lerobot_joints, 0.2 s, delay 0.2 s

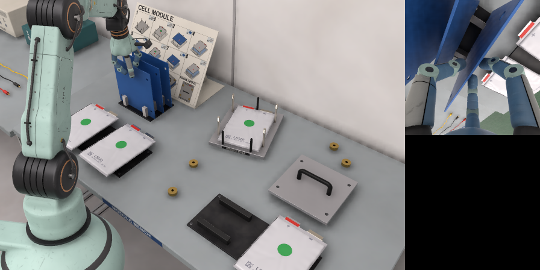R joints 2 22 86 -3 58 -148, 538 -34 180, 8 -5 -100, -84 53 -10, 24, tips 0 -20 146, 17 10 147, -17 10 147. Torso joints 255. Base. Camera -670 -507 991, 74 13 -66, 16 -99 -2
{"j1.pos": 2.3, "j2.pos": 21.6, "j3.pos": 86.3, "j4.pos": -3.0, "j5.pos": 58.4, "j6.pos": -148.4, "grip.pos": 17, "thumb_x.pos": 0.0, "thumb_y.pos": -20.1, "thumb_z.pos": 146.4, "index_x.pos": 17.5, "index_y.pos": 9.8, "index_z.pos": 146.8, "middle_x.pos": -17.1, "middle_y.pos": 10.2, "middle_z.pos": 146.5, "t1.pos": 255.0, "forward.pos": 0.0, "left.pos": 0.0, "turn_left.pos": 0.0}

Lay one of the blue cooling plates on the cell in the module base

{"j1.pos": 2.3, "j2.pos": 21.7, "j3.pos": 86.5, "j4.pos": -3.0, "j5.pos": 58.1, "j6.pos": -148.4, "grip.pos": 10, "thumb_x.pos": 0.0, "thumb_y.pos": -15.1, "thumb_z.pos": 146.4, "index_x.pos": 12.5, "index_y.pos": 6.8, "index_z.pos": 146.8, "middle_x.pos": -13.1, "middle_y.pos": 7.2, "middle_z.pos": 146.5, "t1.pos": 255.0, "forward.pos": -0.2, "left.pos": 0.0, "turn_left.pos": 0.0}
